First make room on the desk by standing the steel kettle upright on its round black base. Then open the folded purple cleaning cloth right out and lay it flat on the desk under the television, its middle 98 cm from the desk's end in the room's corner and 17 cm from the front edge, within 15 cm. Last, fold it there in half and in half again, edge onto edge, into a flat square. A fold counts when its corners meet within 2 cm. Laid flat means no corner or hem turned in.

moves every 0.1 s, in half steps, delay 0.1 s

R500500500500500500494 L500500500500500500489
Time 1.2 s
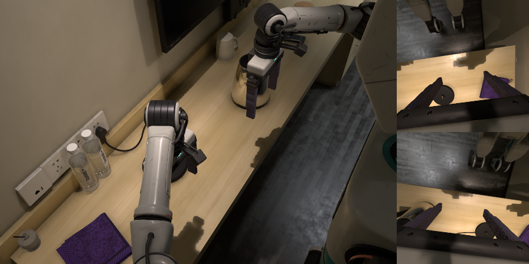C548 R538682447500600500446500416128e607634469 L478688376500600500446500416128e479638303

R501500506500502500500 L494502501
R502502515500508500489 L486506503500500500478e500496500
R505504529499516503500e504498500 L473512506501500502500e499494498
R507504544499524503491 L459518509504500502488
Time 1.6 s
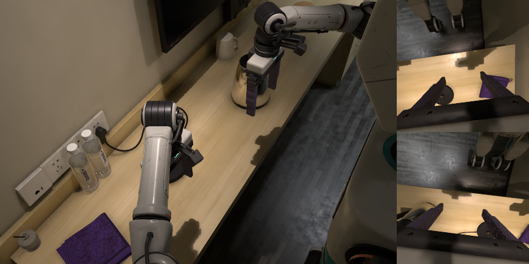C548 R539682451500600500440500420117e609633470 L475689377500600500446500416106e479637303

R509504557499530503500 L449522511
R510506563500534504495 L441524513502500503491
R510506566500534504500 L438526512502500503500
R511504568500534504494 L439526509504500502491
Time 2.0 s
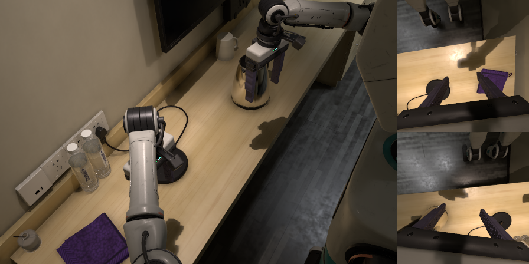C548 R541684464497600500423497437106e615635470 L462694380498600502446501416086e479639306

R511506568499536503500 L438528505505500504500
R510506566499536503495 L443528500505502504492
R510506566500536504500 L446526494505502504500
R511506568500536504494 L450526485503502505491
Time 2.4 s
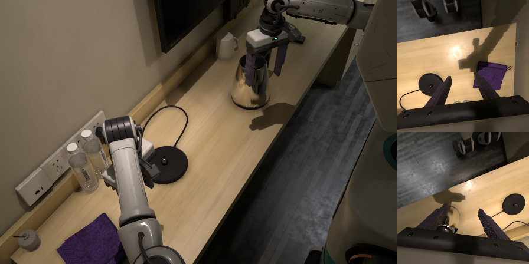C548 R543685481494600500407494464089e619636471 L448701379496600505445502417061e479641307

R511506568500536504500 L451528479503502505500
R509504569500534504495 L450528480505502504492
R509504569500534504500 L450528480505502504500
R511506568502536503494 L451528479505502504500
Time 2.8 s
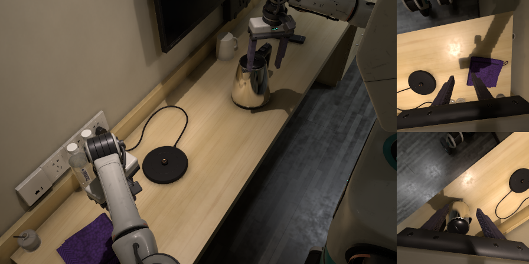C548 R545686496491600501401491491078e621636471 L437707374493599508443503418052e479644304

R511506568501536502500 L454526480502504503500
R510506566499536503495 L456522483502502503500
R509506569500536504500 L465518487502502503500
R511504568500534504494 L478514489502502503497
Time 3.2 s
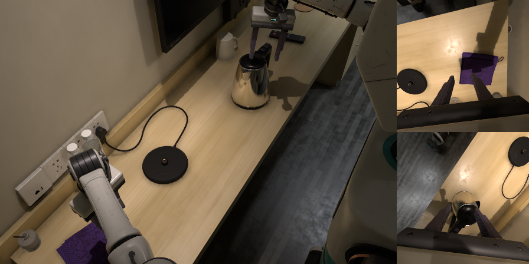C548 R547688510489599503402489515073e618636471 L429712371492599510442503419052e479646304

R511504568502534503500 L488508495
R511506568502536503500
R509506564500534504500
R508504560502532503500
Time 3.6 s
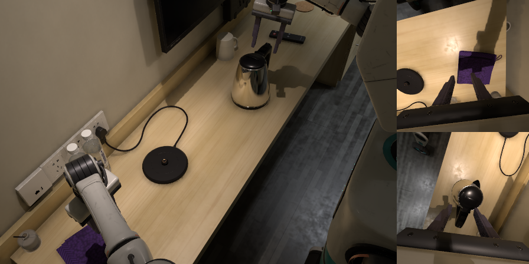C548 R550689524488599505410487541067e612636470 L428713371491599510441503419049e479646303

R506502547501524502500
R504502532501516502500
R502502520503508501500
hold
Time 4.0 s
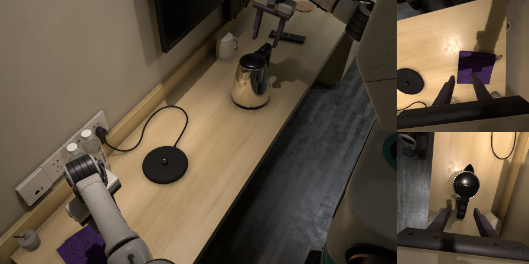C548 R551689532487599508416485553067e606635469 L428713371491599510441503419049e479646303

hold
hold
R500502500
R498516501
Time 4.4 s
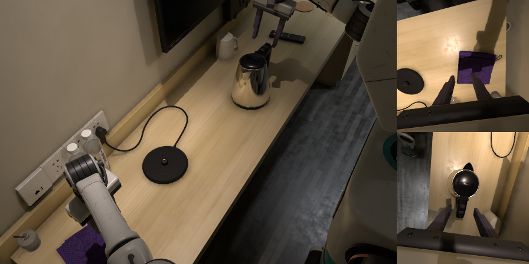C548 R551689532487599508416485552067e606635469 L428713370491599510441503419049e479646303

R498534504500502500495
R494558506
R490576506500500500493
R490584506
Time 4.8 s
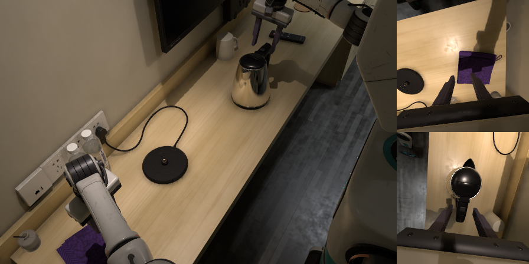C548 R550701533488599508416485553060e604640469 L428713370491599510441503419049e479646303

R490580506
R491570505500500500500
R492556502
R494536501
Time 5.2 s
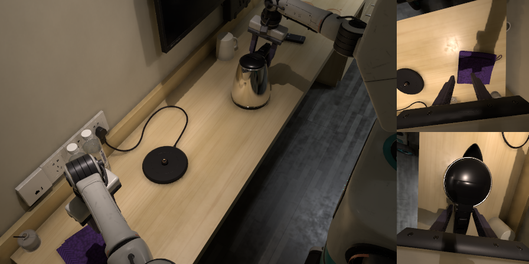C548 R547718534488599507416486553060e598646467 L428713371491599510441503419049e479646303

R497520502
R498508501
hold
hold
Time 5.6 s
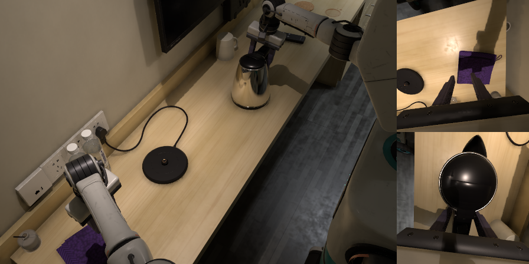C548 R547720534488599508416486553060e597647466 L428713370491599510441503419049e479646303

R501500502500500500460
R500500500500500500460
R500498500500500500460
R500500500
R500500500
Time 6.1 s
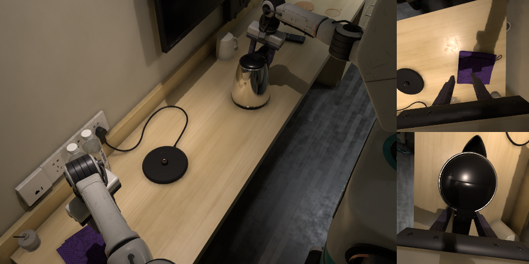C548 R547720534488599508416486553054e596647466 L428713370491599510441503419049e479646303

R500500500500500500460
R500500500500500500490
R500500500500500500490
R501498497499500498490
R504496495
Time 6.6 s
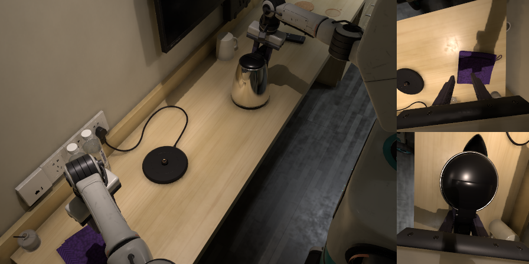C548 R547720534488599508416486553035e596647466 L428713371491599510441503419049e479646303

R513490490497500495500
R522484485492500491500
R521474481492498491500
R518468478493500492500 L499500498
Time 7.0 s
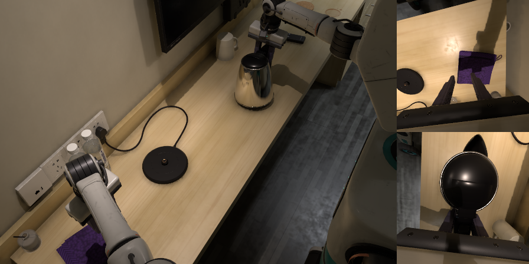C548 R551717532494600505415492553035e598646467 L428713371491599510441503419049e479646303

R522460478493500492500
R518454478493500495500
R512460481494500497500
R508472486496500498500
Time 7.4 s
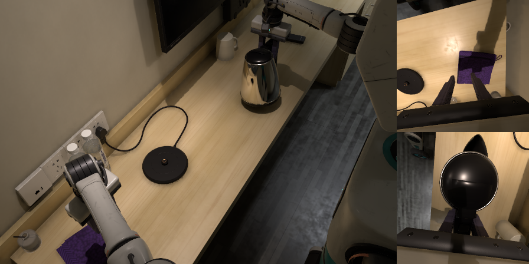C548 R555709527500600501415499553035e603642468 L428713370491599510441503419049e479646303

R504482491
hold
R501494497496500500500
hold
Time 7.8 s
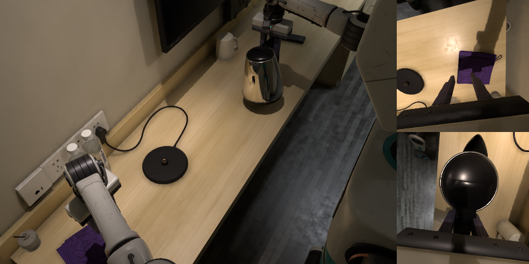C548 R555708527500600500415500553035e603642469 L428713371491599510441503419049e479646303

hold
hold
hold
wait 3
R494494490499506503500
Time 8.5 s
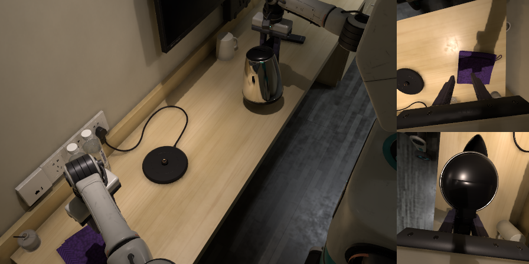C548 R555708527500600500415500553035e603642468 L428713370491599510441503419049e479646303

R485494481500510504500
R472492470501516506500
R462490462502524508500
R454490455502528508500
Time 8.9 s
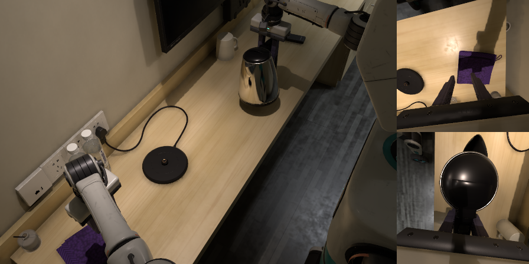C548 R550707522497600503421496562035e609642470 L428713370491599510441503419049e479646303

R452490451505532509500
R449490446505532509500
R450490444502532508500e500496500
R450492441500534504500e483494498
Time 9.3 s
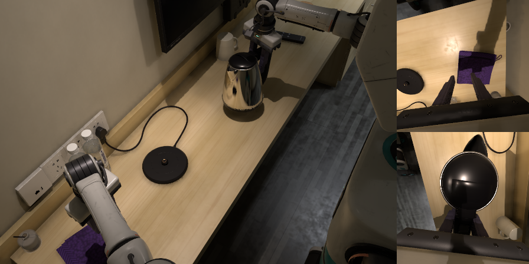C548 R538706510493599511442487580035e611643470 L428713370491599510441503419049e479646303

R450492436499534503500e475500496
R452494431498534504500e472500495
R452496428498534504500
R451494429497534502500
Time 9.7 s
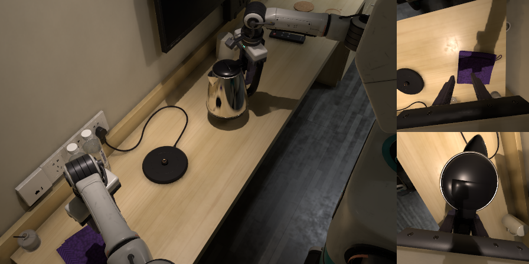C548 R527705495495599513466486593035e604643469 L428713371491599510441503419049e479646303

R452496431498534501500
R452494431499534503500
R452494428498534504500
R451494429498534504500
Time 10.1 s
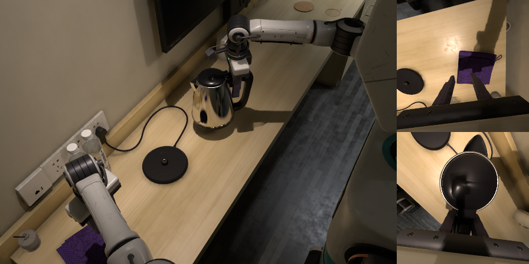C548 R518705482499599514488486598035e592643465 L428713370491599510441503419049e479646303

R451496429499534503500
R449496430499534503500
R449494430499534503500
R445496428500534504500
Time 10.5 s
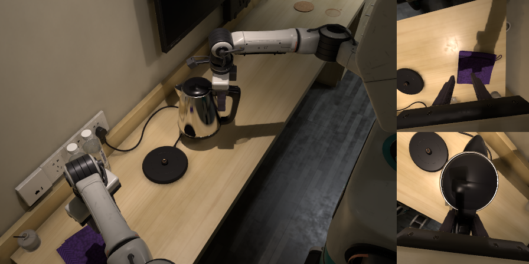C548 R506705464503599513519486597035e579643458 L428713370491599510441503419049e479646303

R444498426500534504500
R443498424498534505500
R440498423499534507500
R439498424501534506500
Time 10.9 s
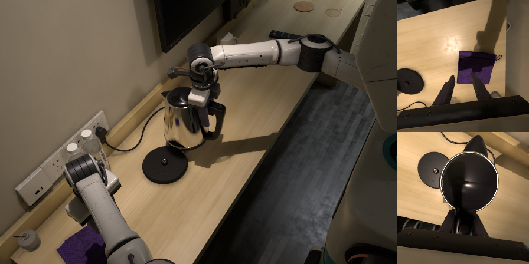C548 R495706450505599512542487590035e565644447 L428713370491599510441503419049e479646303

R440498426500532504500
R444500430500530504500
R449504439501526506500
R456508451501518506500
